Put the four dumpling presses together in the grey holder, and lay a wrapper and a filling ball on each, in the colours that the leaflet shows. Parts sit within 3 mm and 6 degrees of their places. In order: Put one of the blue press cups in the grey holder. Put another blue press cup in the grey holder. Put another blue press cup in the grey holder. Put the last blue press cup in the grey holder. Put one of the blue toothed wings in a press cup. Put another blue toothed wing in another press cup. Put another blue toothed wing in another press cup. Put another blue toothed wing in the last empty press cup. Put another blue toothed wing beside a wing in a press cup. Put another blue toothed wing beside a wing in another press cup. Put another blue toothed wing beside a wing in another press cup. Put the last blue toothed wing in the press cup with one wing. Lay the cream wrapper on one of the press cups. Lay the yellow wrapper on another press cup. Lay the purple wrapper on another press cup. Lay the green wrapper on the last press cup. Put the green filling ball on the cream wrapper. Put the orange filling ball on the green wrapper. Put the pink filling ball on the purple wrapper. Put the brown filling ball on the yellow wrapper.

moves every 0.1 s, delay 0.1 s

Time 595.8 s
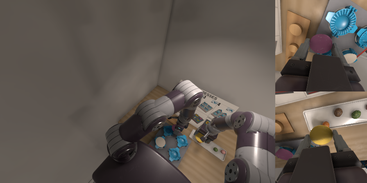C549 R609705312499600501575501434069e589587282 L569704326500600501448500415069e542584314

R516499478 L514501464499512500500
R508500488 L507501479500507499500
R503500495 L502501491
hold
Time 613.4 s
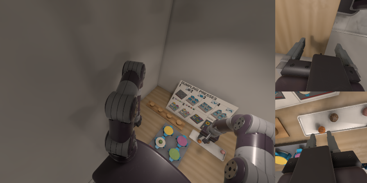C549 R612711313500600500575500434036e592593284 L489702333500600500432500426094e490575338

R503533500
R502531500
R501517500
R500508499
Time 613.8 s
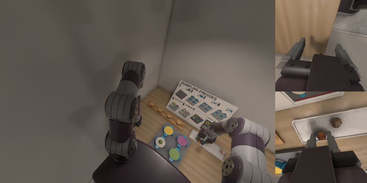C549 R613721313500600500575500434036e593602285 L489702333500600500432500426094e490575338

R499504498500500500489
hold
hold
hold
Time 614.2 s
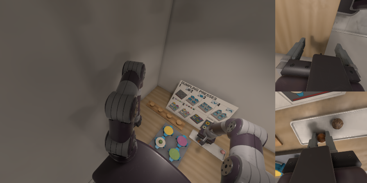C549 R613723313500600500575500434027e594605285 L489702333500600500432500426094e490575338

R500498499
R500490499
R499479498
R493466496501504500500
R483459493500510500500
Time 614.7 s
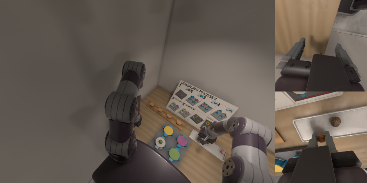C549 R613717313500600500575500433027e593601285 L489702333500600500432500426094e490575338

R467461486500518500500
R452469478499526500500
R443482473499532501500
R439494470500534501500
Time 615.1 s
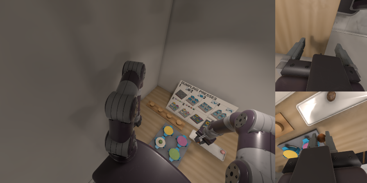C549 R598703307501600501552500415027e585583282 L489702333500600500432500426094e490575338

R436499470500534501500
R435499471500534501500
R439498472499533501500
R446498475499529501500
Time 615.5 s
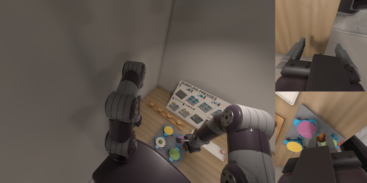C549 R572702295500600501505501400027e570576283 L489702333500600500432500426094e490575339

R462499483499521500500
R477500491500512501500
R490500497500506501500
R498499499500502501500
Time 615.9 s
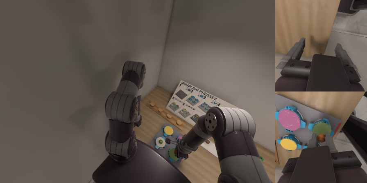C549 R558702289501600500479501402027e557575282 L489702333500600500432500426094e491575339

Re502498512
R500499500
Re502499516
Re502498516
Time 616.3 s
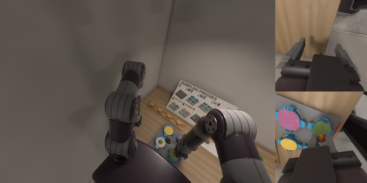C549 R557702289500600500478500402027e556576280 L489702333500600500432500426094e490575339

hold
hold
R501511498
R501521498
R501520498
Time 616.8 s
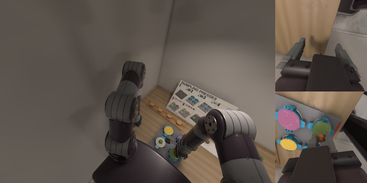C549 R558704289500600500479500402027e556577281 L489702333500600500432500426094e491575339

R501512499
R500506499
R500503499500500500505
hold
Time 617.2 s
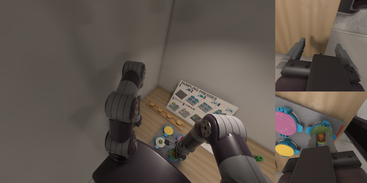C549 R558711289500600500479500402027e557584281 L489702333500600500432500426094e490575339

R501498499500500500504
R501492498
R502485498
R508480499501499500500
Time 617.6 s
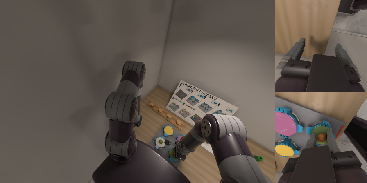C549 R558710289500600500479500402036e557583281 L489702333500600500432500426094e490575338

R518481500500497500500
R535488500500494500500
R551495501500491500500
R563499501500489500500
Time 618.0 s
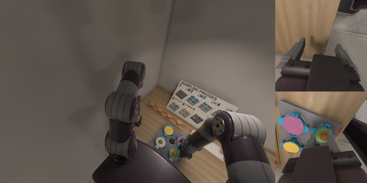C549 R566702289500600500483500401036e564576278 L489702333500600500432500426094e491575339

R570500501500488500500
R571500502500488499500
R570500503500488499500
R570500504500488498500
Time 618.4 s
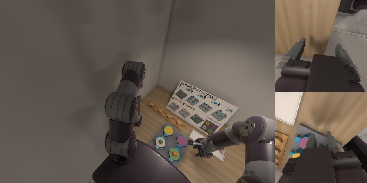C549 R593702290499600501500500400036e582578273 L489702333500600500432500426094e490575339

R571499504500488498500
R571499504500488499500
R570501503500488499500
R565509502500489498500
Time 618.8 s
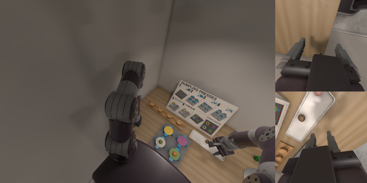C549 R622702292499600501517501401036e598584268 L489702333500600500432500426094e490575339

R558516501500490498500
R540520501500493499500
R523518500500496499500
R510511500500498498500
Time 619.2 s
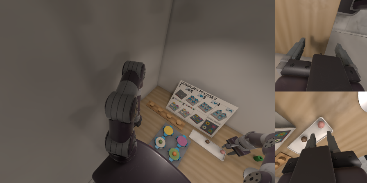C549 R645708293499600500530501405036e609598266 L489702333500600500432500426094e490575339

hold
R499500500
hold
hold
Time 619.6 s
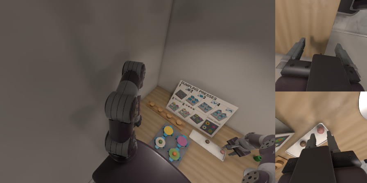C549 R648711293500600500532500405036e610601266 L489702333500600500432500426094e490575339

hold
R499500500
hold
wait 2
R498515500
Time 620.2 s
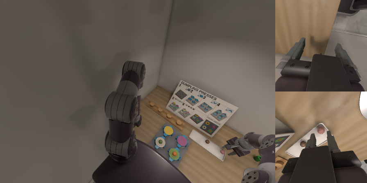C549 R648711294500600500532500405036e610602266 L489702333500600500432500426094e490575339

R497528500
R497527499
R499516499
R499508499
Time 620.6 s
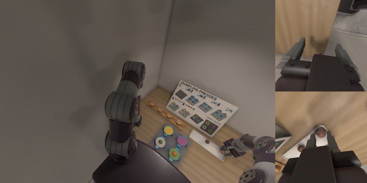C549 R647720294500600500532500405036e610609267 L489702333500600500432500426094e490575339

R500503499500500500489
hold
hold
R499500500
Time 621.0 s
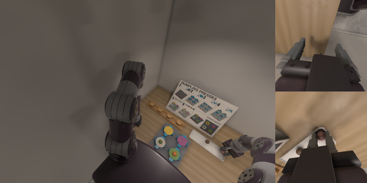C549 R647722294500600500532500405027e611611267 L489702333500600500432500426094e490575339

R499498500
R499490500
R498479500
R492467501
R482460502
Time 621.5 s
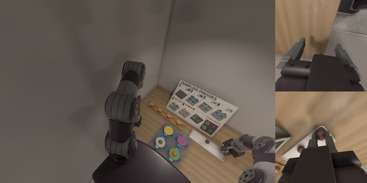C549 R647718294500600500532500405027e610607267 L489702333500600500432500426094e490575338

R465462507
R449469511
R439481514
R435491516500501501500
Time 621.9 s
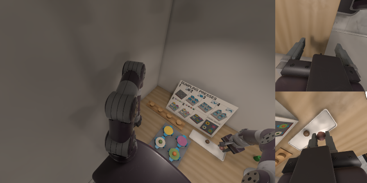C549 R634704297501600500532500405027e602590269 L489702333500600500432500426094e490575339

R434498516
R434501516
R433501514
R432500512
